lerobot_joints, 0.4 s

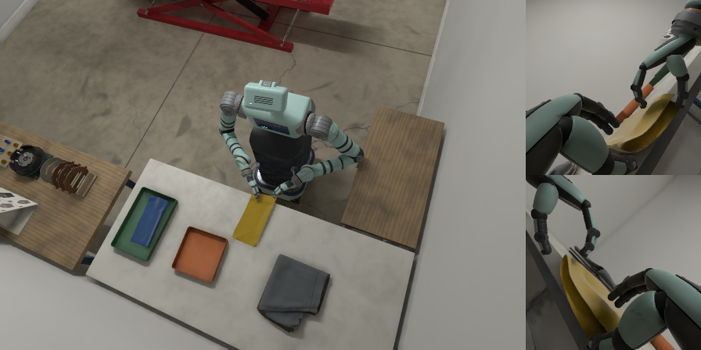R joints 12 20 -37 124 10 -35 24, 433 9 2, 53 45 -72, 55 46 69, 48, tips 12 9 105, 18 69 105, 3 70 105. L joints 1 47 -30 137 -7 -27 52, 403 117 19, 58 -40 -71, -59 40 -70, 39, tips 12 -14 104, 18 -65 105, 4 -66 105. Torso joints 172. Base. Camera 826 362 1580, -30 -21 -93, -35 93 -10
{"right_j1.pos": 11.9, "right_j2.pos": 20.3, "right_j3.pos": -36.8, "right_j4.pos": 124.4, "right_j5.pos": 9.6, "right_j6.pos": -35.4, "right_j7.pos": 23.9, "right_grip.pos": 59, "right_thumb_x.pos": 12.3, "right_thumb_y.pos": 9.3, "right_thumb_z.pos": 104.5, "right_index_x.pos": 17.8, "right_index_y.pos": 69.4, "right_index_z.pos": 105.3, "right_middle_x.pos": 3.3, "right_middle_y.pos": 69.8, "right_middle_z.pos": 105.5, "left_j1.pos": 1.4, "left_j2.pos": 46.8, "left_j3.pos": -29.7, "left_j4.pos": 137.4, "left_j5.pos": -6.6, "left_j6.pos": -26.8, "left_j7.pos": 52.3, "left_grip.pos": 49, "left_thumb_x.pos": 12.3, "left_thumb_y.pos": -13.6, "left_thumb_z.pos": 104.4, "left_index_x.pos": 17.7, "left_index_y.pos": -65.5, "left_index_z.pos": 105.3, "left_middle_x.pos": 3.5, "left_middle_y.pos": -65.6, "left_middle_z.pos": 105.0, "t1.pos": 172.3, "forward.pos": 0.0, "left.pos": 0.0, "turn_left.pos": 0.0}

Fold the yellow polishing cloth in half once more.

{"right_j1.pos": 13.6, "right_j2.pos": 20.4, "right_j3.pos": -36.3, "right_j4.pos": 123.3, "right_j5.pos": 10.7, "right_j6.pos": -35.8, "right_j7.pos": 24.2, "right_grip.pos": 60, "right_thumb_x.pos": 12.4, "right_thumb_y.pos": 9.0, "right_thumb_z.pos": 104.5, "right_index_x.pos": 17.8, "right_index_y.pos": 69.6, "right_index_z.pos": 105.3, "right_middle_x.pos": 3.4, "right_middle_y.pos": 70.0, "right_middle_z.pos": 105.5, "left_j1.pos": 1.4, "left_j2.pos": 46.8, "left_j3.pos": -29.7, "left_j4.pos": 137.4, "left_j5.pos": -6.6, "left_j6.pos": -26.8, "left_j7.pos": 52.3, "left_grip.pos": 49, "left_thumb_x.pos": 12.5, "left_thumb_y.pos": -13.4, "left_thumb_z.pos": 104.4, "left_index_x.pos": 17.6, "left_index_y.pos": -65.5, "left_index_z.pos": 105.3, "left_middle_x.pos": 3.6, "left_middle_y.pos": -65.7, "left_middle_z.pos": 105.0, "t1.pos": 172.3, "forward.pos": 0.1, "left.pos": 0.2, "turn_left.pos": 0.0}
